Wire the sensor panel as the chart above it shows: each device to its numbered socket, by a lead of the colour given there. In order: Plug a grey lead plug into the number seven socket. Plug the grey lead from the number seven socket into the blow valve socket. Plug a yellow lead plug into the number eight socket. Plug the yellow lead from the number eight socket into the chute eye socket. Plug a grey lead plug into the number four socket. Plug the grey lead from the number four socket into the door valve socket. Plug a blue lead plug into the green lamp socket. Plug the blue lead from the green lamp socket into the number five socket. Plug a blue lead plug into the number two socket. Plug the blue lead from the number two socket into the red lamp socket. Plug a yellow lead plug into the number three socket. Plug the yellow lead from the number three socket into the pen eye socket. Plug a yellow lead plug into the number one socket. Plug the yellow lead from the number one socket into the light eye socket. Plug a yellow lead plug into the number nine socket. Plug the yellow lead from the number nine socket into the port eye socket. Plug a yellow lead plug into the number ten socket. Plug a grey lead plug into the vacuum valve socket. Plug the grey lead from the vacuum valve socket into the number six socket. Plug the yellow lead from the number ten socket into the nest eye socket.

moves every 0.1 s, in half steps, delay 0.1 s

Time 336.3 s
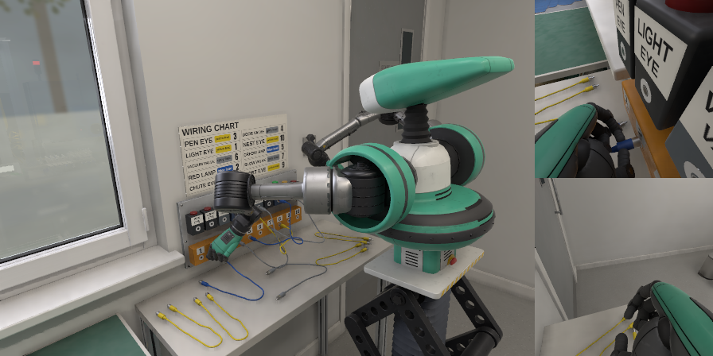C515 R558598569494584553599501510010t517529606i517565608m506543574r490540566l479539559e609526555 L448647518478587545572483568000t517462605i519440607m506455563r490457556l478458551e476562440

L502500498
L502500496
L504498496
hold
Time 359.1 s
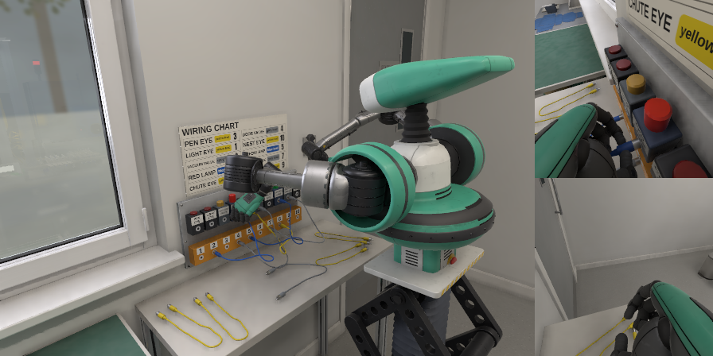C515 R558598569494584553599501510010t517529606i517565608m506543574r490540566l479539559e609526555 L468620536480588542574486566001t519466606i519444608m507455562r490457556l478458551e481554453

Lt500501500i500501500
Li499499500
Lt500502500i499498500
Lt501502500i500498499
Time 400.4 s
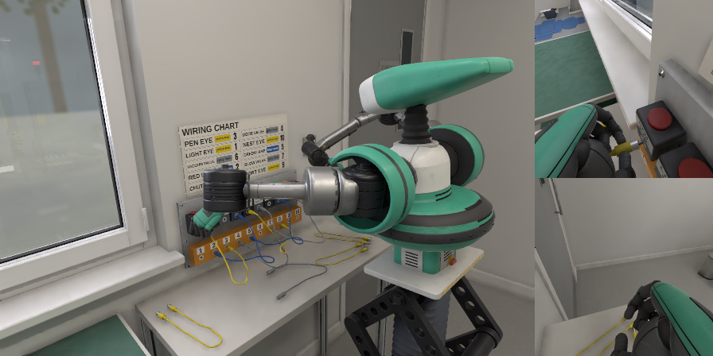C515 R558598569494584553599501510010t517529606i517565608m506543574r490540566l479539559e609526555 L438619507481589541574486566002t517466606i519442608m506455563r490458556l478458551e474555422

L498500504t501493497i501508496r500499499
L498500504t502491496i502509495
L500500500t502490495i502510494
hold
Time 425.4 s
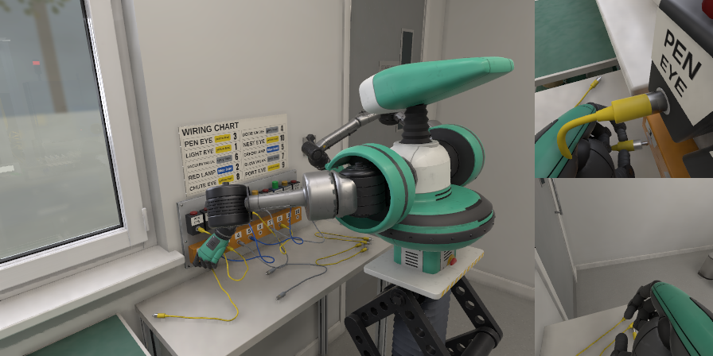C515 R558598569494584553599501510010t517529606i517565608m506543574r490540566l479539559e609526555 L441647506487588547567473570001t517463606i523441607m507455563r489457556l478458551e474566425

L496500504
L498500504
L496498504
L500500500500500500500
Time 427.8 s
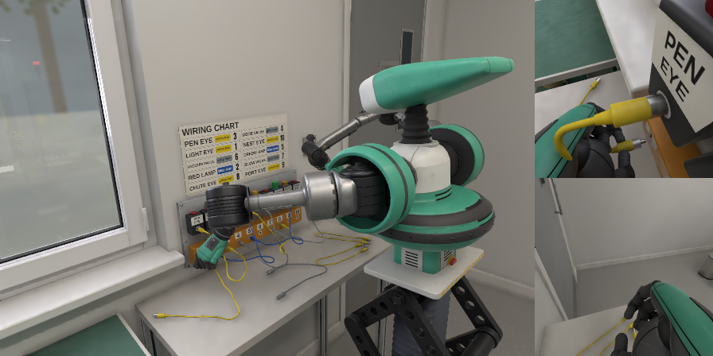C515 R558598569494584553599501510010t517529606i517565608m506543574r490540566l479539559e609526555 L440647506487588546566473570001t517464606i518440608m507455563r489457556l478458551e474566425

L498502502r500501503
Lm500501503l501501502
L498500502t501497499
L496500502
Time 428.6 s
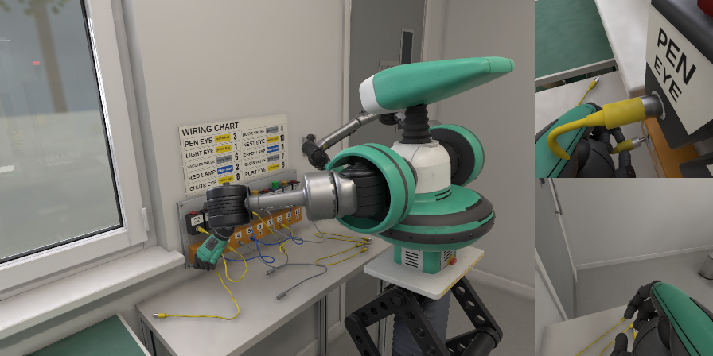C515 R558598569494584553599501510010t517529606i517565608m506543574r490540566l479539559e609526555 L439648507487588546566473570001t517464606i518440608m507456567r490459560l478459554e474566426

L500500500i501505498l500499498
L502500498t501495498m500499498r500499498
Lm500499498r500499498l500499499
hold
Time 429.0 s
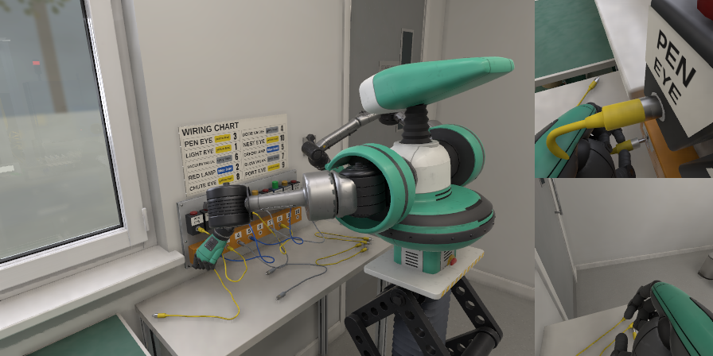C515 R558598569494584553599501510010t517529606i517565608m506543574r490540566l479539559e609526555 L439648507487588546566473570001t517464606i519440607m507455565r490458558l478459552e474566426

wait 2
Lr500500499l501500499
L502498502
hold
L504498502
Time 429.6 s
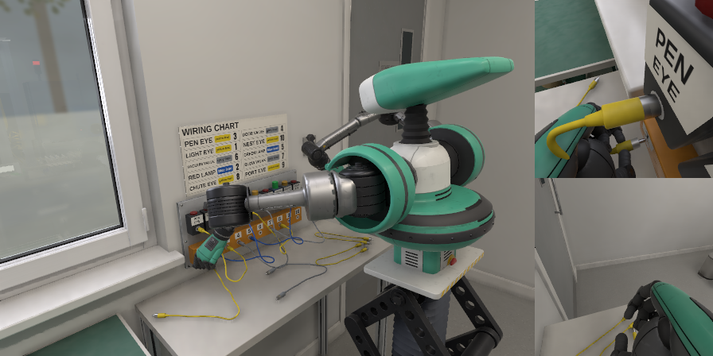C515 R558598569494584553599501510010t517529606i517565608m506543574r490540566l479539559e609526555 L439648507487588546566473570001t517464606i519440607m507455563r490457556l478458551e474566426

Lt500497498i500503499
L502498502t500498499i500502499m500501501r500500502l500501502
Lm500501503r500501503
Ll501501503
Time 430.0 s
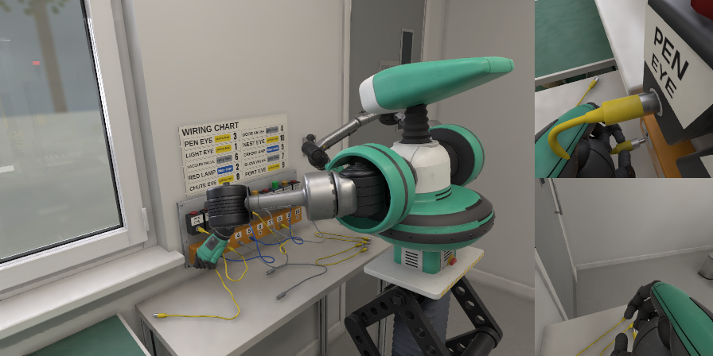C515 R558598569494584553599501510010t517529606i517565608m506543574r490540566l479539559e609526555 L440648507487588546566473570002t517464606i518440608m507455564r490457557l478459552e474566426

L498500502m500501503r500501502
hold
L498498502
L498498502
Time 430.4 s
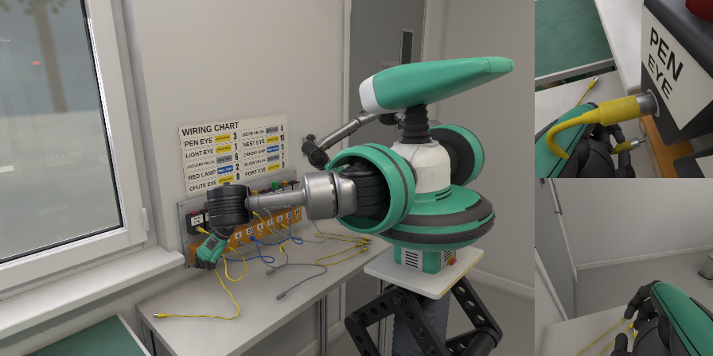C515 R558598569494584553599501510010t517529606i517565608m506543574r490540566l479539559e609526555 L440648508487588546566473570001t517464606i518440607m507456567r490458559l479459554e474566426

L498498504
L498498504t501497499i500503499
L496498504t501496498i500504498m500499499r500500499
Li501504498m500499498r500499498l500500499
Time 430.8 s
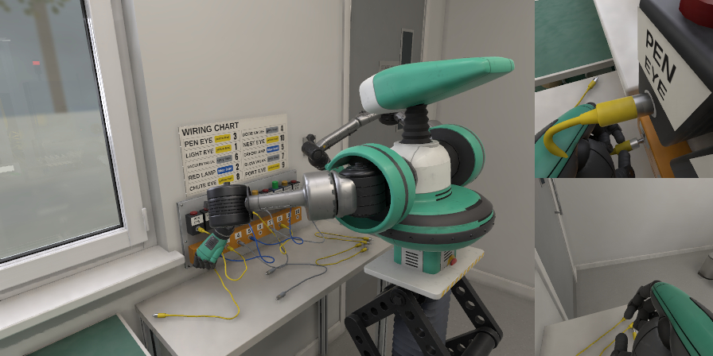C515 R558598569494584553599501510010t517529606i517565608m506543574r490540566l479539559e609526555 L439648508487588546566473570001t517464606i518440608m507456567r490459560l479459554e474566427

Lt501495498i501505498m500500497l500499498
L500500500m500500497r500499498
Lr500499498l500499498
Lt501495498m500499499
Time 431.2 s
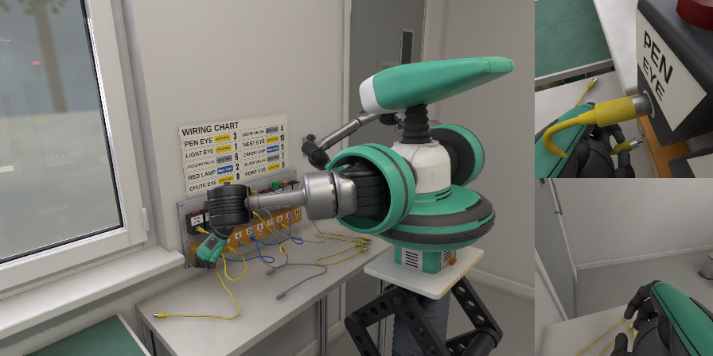C515 R558598569494584553599501510010t517529606i517565608m506543574r490540566l479539559e609526555 L439648508487588546566473570001t517464606i518440608m507456564r490457557l479458552e475566427

Lm500499499
hold
hold
L498498502t501494497i501506497
Lt502492496i502508496
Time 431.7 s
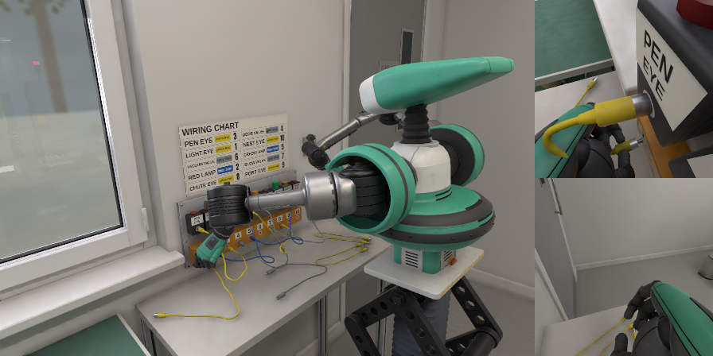C515 R558598569494584553599501510010t517529606i517565608m506543574r490540566l479539559e609526555 L439648508487588546566473570001t517464606i518440608m507455563r490457556l478458551e474566427

L498496504
L496494504
hold
L496494504
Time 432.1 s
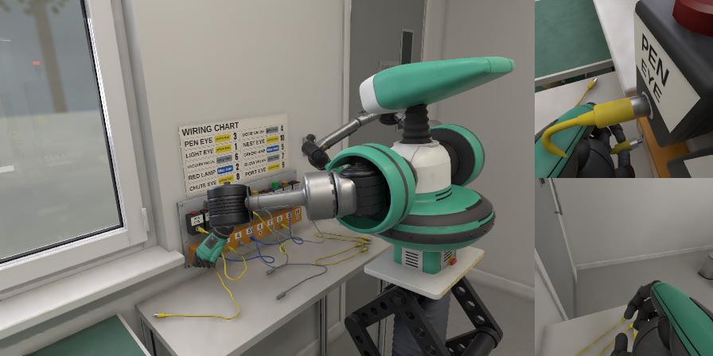C515 R558598569494584553599501510010t517529606i517565608m506543574r490540566l479539559e609526555 L439647508487588546566473570001t517463606i519440608m507455563r490457556l478458551e475566427

L496494502
L496494502
hold
hold
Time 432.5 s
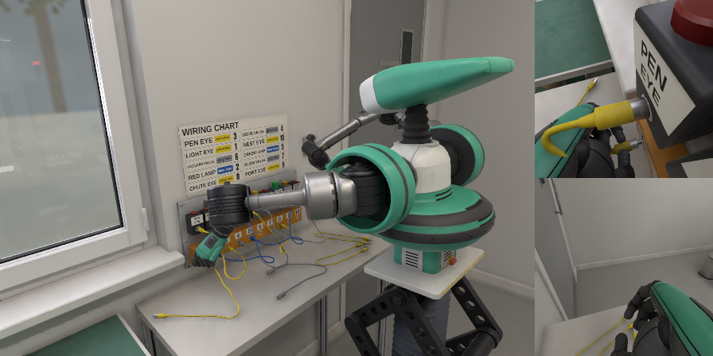C515 R558598569494584553599501510010t517529606i517565608m506543574r490540566l479539559e609526555 L439647508487588546566473570001t517463606i519440608m507455563r490457556l478458551e474566427

hold
L496496504t502487492i501513492m500500501l500500501
Lt504480487i503520487
L494498504t504479486
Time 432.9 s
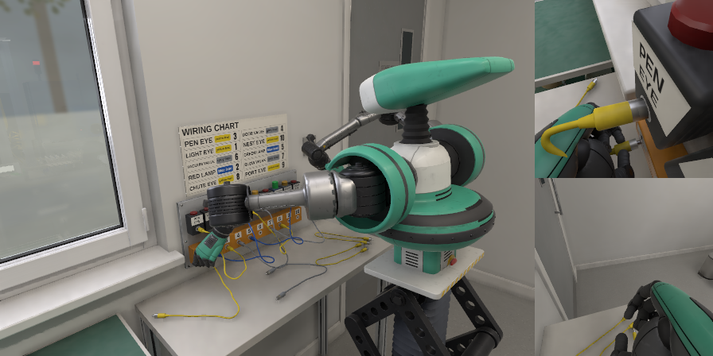C515 R558598569494584553599501510010t517529606i517565608m506543574r490540566l479539559e609526555 L439647508487588546566473570001t516463606i518440608m507455563r490457556l478458551e474566427

L494498506i505520486
L492498506m500500499l500500499
hold
L492498506
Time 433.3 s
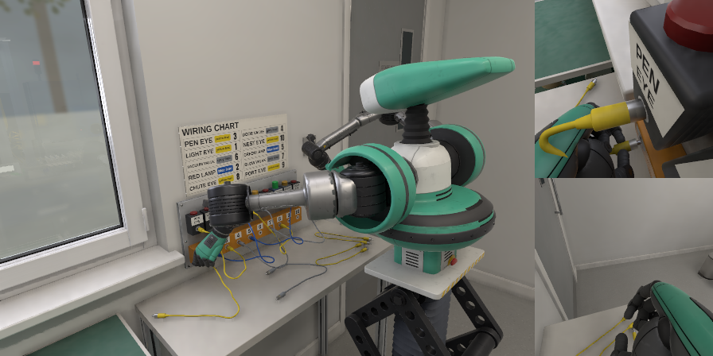C515 R559598569494584553599501510010t517529606i517565608m506543574r490540566l479539559e609526555 L438647509487588546566473570000t516463606i518440608m507455563r490457556l478458551e475566427

L492498508
hold
L492498508
L489498509
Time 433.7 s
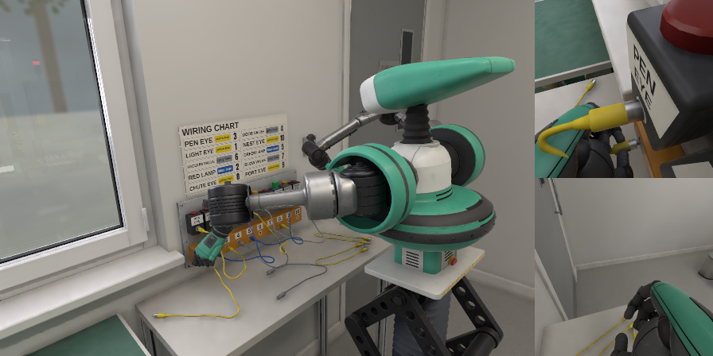C515 R559598569494584553599501510010t517529606i517565608m506543574r490540566l479539559e609526555 L438647509487588546566473570000t515463605i518440608m507455563r490457556l478458551e475566428

hold
L489498509
hold
L489498509
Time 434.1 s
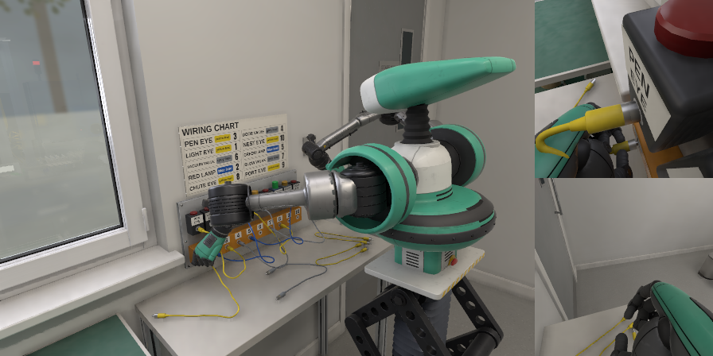C515 R559598569494584553599501510010t517529606i517565608m506543574r490540566l479539559e609526555 L438647509487588546566473570000t515462605i518440608m507455563r490457556l478458551e475566428

L489498509
hold
hold
hold
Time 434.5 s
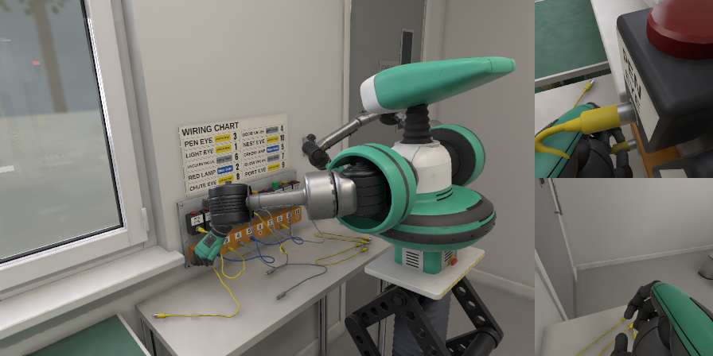C515 R559598569494584553599501510010t517529606i517565608m506543574r490540566l479539559e609526555 L437647510487588546566473570000t515462605i518440608m507455563r490457556l478458551e475566429

hold
L492500506
L494498504
hold
L496498502
hold
L496498500
L498498500
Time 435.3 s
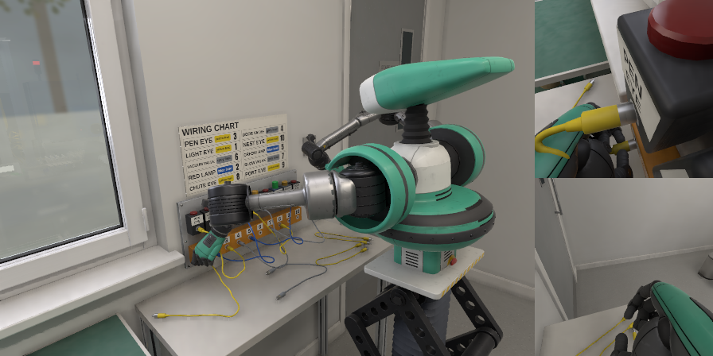C515 R558598569494584553599501510010t517529606i517565608m506543574r490540566l479539559e609526555 L437646510487588547566473570000t515463606i518440608m507455563r490457556l478458551e475566428

L498498498
L500498498
L500498496
hold
L502498496
L502498494
L502498494
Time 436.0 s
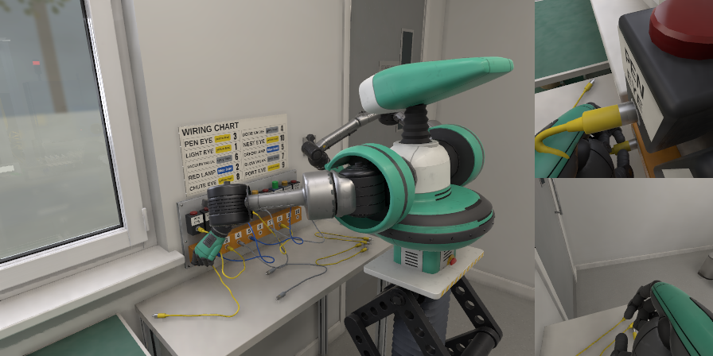C515 R558598569494584553599501510010t517529606i517565608m506543574r490540566l479539559e609526555 L437646510487588546567473570000t516463606i518440608m507455563r490457556l478458551e475566428

L504496492
hold
Lt504478485i505521486
hold
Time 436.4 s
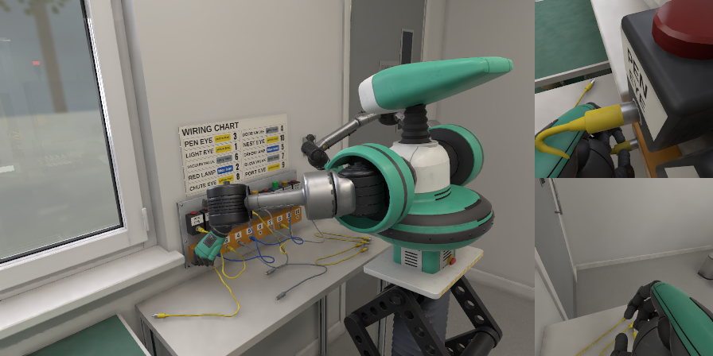C515 R558598569494584553599501510010t517529606i517565608m506543574r490540566l479539559e609526555 L438646509487588546567473569000t517463606i518441608m507455563r490457556l478458551e474566427

hold
L502498498500500500500
hold
hold
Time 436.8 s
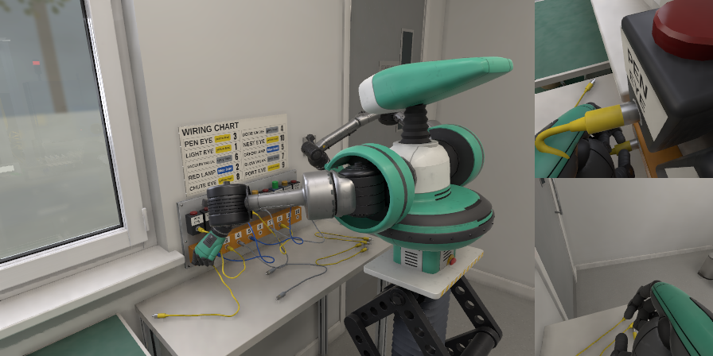C515 R558598569494584553599501510010t517529606i517565608m506543574r490540566l479539559e609526555 L438646509487588546567473570000t517463606i518441608m507455563r490457556l478458551e475566427

hold
L500498500
hold
hold
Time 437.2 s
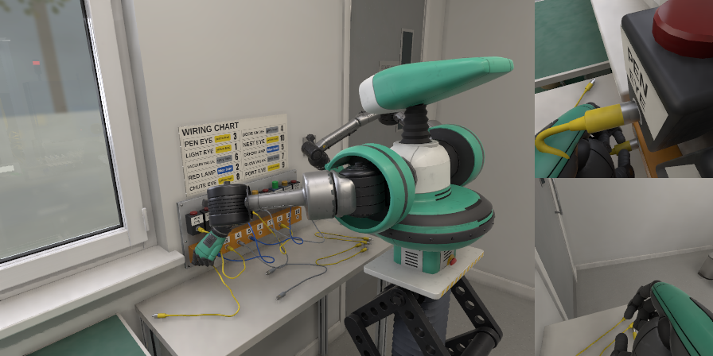C515 R558598569494584553599501510010t517529606i517565608m506543574r490540566l479539559e609526555 L438646509487588546567473570000t517463606i518441608m507455563r490457556l478458551e475566428

hold
hold
L500500500
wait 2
L500498500
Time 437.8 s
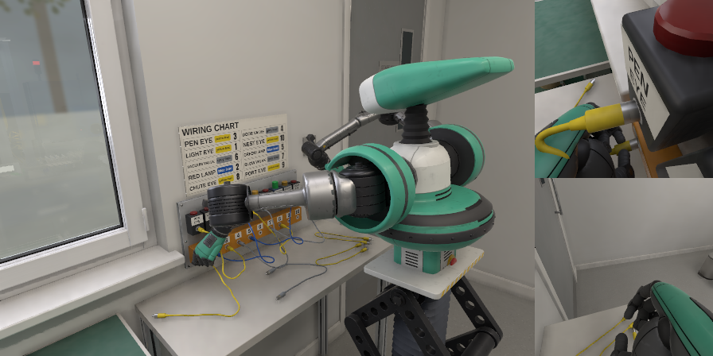C515 R558598569494584553599501510010t517529606i517565608m506543574r490540566l479539559e609526555 L438646509487588547567473569000t517463606i518441608m507455563r490457556l478458551e475566428

Lt504478485
Lt503486492i503513491m500501503r500501502l501501502
Lt501499498i500502497m500502507r500502507l501501503
Lt501508500i500495499m500501507r500502508l500501505
Lt501509501i499494500m499501508l500501504
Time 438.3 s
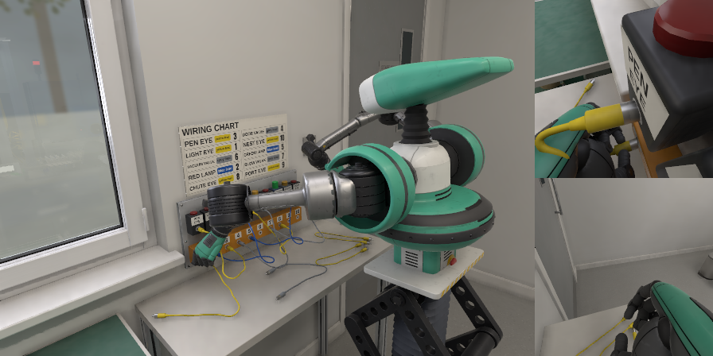C515 R558598569494584553599501510010t517529606i517565608m506543574r490540566l479539559e609526555 L438646510487588547567473569000t517464606i518440607m507457567r490459560l478459553e475566428

Lt500509501i499494501m499500506r500501503
Lt500506501r500500502l500500502
Li500499500r500500502l500500502
Li500501500r500500501
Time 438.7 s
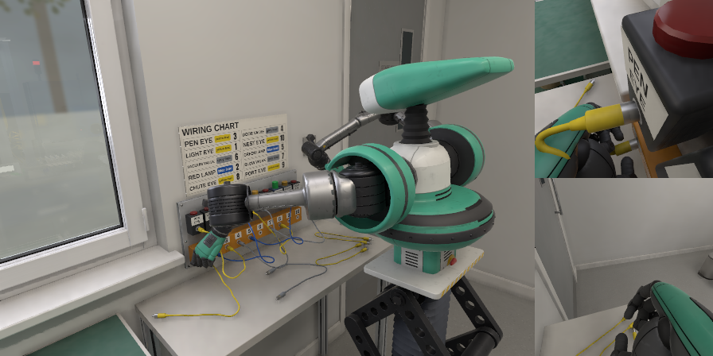C515 R558598569494584553599501510010t517529606i517565608m506543574r490540566l479539559e609526555 L438646510487588547567473569013t518474607i517434608m506457574r490459565l478460557e475566428

Ll501501502
Lt500499499
hold
Lt500498499
L502498498
L504496494t500498500
L504492492
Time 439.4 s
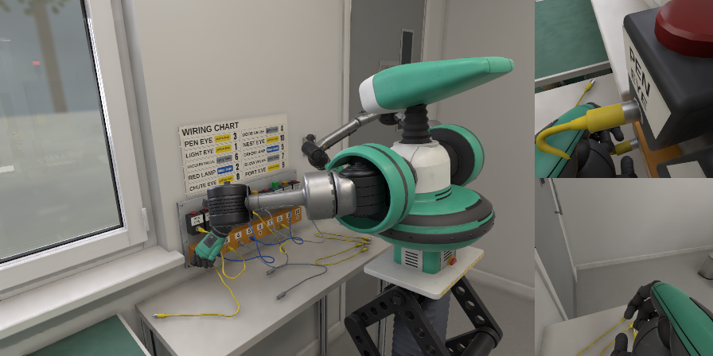C515 R558598569494584553599501510010t517529606i517565608m506543574r490540566l479539559e609526555 L438646509487588547567473569012t518472606i517435608m506457574r490460566l479461559e475566428

L504488492
L504488496t499499500
L504488496
L504488494
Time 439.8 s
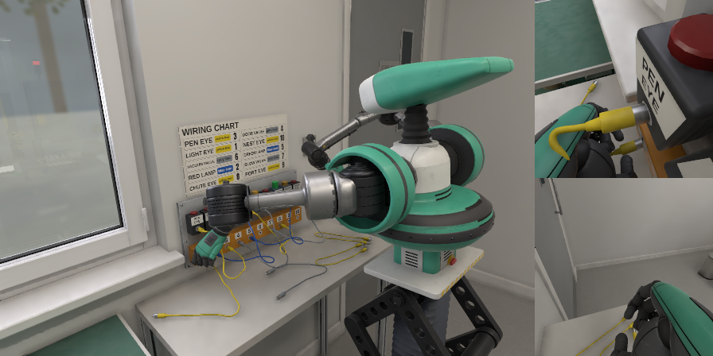C515 R558598569494584553599501510010t517529606i517565608m506543574r490540566l479539559e609526555 L439644508487588546567473569010t517471606i517435608m506457574r490460566l479461559e474565426

L504488494
L506490494
L506492494t500501500
L506494492
